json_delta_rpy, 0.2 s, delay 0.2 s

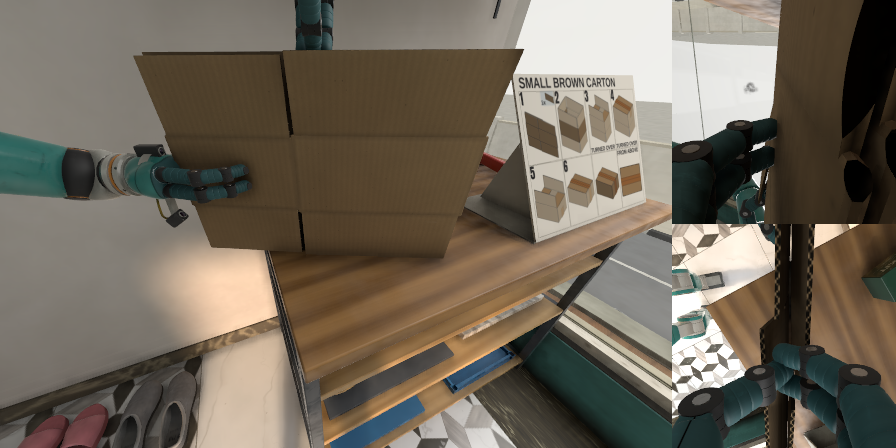R 501 3 288, 0 0 -100, 100 -6 0, 0, tips 0 -2 143, 12 0 145, -12 0 144. L 523 115 140, -6 -100 0, 100 -6 0, 4, tips 0 10 145, 12 -11 146, -12 -12 146. Base. Head -3 32. Camera 198 -5 256, 85 -4 -53, -5 -100 0

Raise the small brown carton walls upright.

{"right": {"position": {"x": 0.4, "y": -0.5, "z": -0.8}, "thumb": {"thumb_x": 0.0, "thumb_y": -2.1, "thumb_z": 1.6}, "index": {"index_x": 0.0, "index_y": 2.0, "index_z": 1.4}, "middle": {"middle_x": 0.0, "middle_y": 2.2, "middle_z": 1.3}}, "left": {"grip": 0.00, "thumb": {"thumb_x": 0.0, "thumb_y": 5.2, "thumb_z": 3.3}, "index": {"index_x": 0.0, "index_y": -5.1, "index_z": 3.0}, "middle": {"middle_x": 0.0, "middle_y": -4.8, "middle_z": 2.9}}}
